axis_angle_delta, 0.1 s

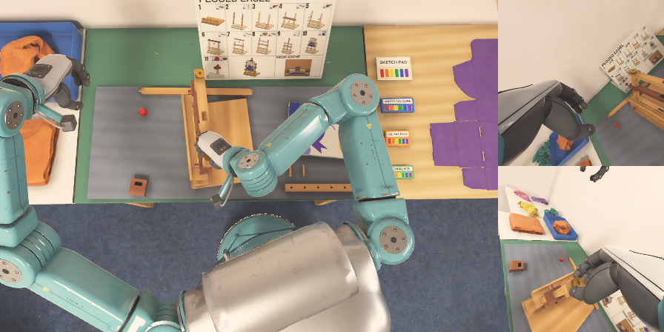R 382 36 333, 5 20 -98, 97 22 10, 18, tips 15 30 124, 24 62 126, 5 64 125. L 560 224 508, 0 0 -100, -91 42 0, 33, tips 15 -23 125, 24 -70 125, 7 -71 126. Base. Camera 188 13 1154, 16 -7 -98, -38 -93 0

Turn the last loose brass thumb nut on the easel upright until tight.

right position: 0.0 -0.1 -0.1; rotation: -0.06 -0.20 0.98 21.7; gripper: 2.0; thumb: -0.1 -0.1 -0.1; index: 0.0 0.2 -0.1; middle: 0.0 0.3 -0.1
left position: 0.0 0.0 0.0; gripper: 3.3; thumb: 0.0 -0.1 0.0; index: 0.0 -0.1 0.0; middle: 0.0 0.0 0.0
base: 0.0 0.0 0.0
